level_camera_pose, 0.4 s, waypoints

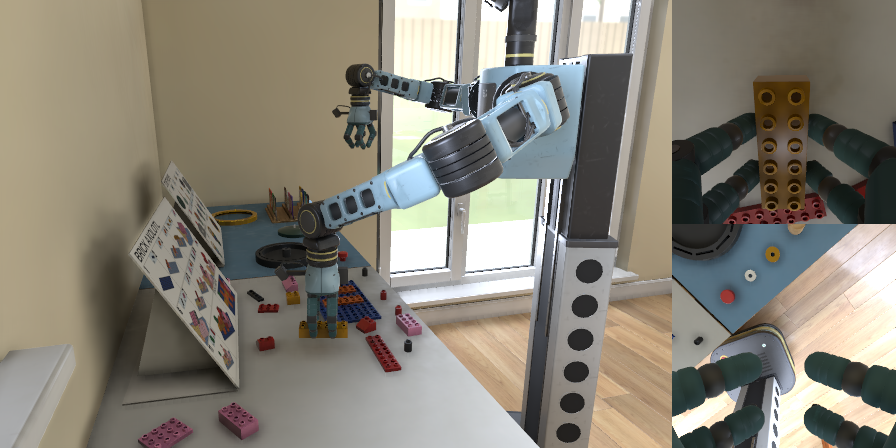R 72 194 1531, 0 100 0, 43 0 90, 22, tips 19 -19 109, 19 19 109, -19 20 109, -19 -20 109. L -30 459 898, 0 100 0, 4 0 100, 25, tips 19 19 130, 19 -22 131, -19 -21 131, -19 20 131. Base. Camera 511, 0 27 96, 100 1 0
R518549633500600500543500590022t500500500i500500500m500500500r500500500 L492615474500600500504500600025t500500500i500500500m500500500r500500500 B500500500

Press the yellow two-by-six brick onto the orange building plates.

R518549633500600500543500590021t500501499 L493613478500600500508500600010t500477489i500537480m500536479r500465481
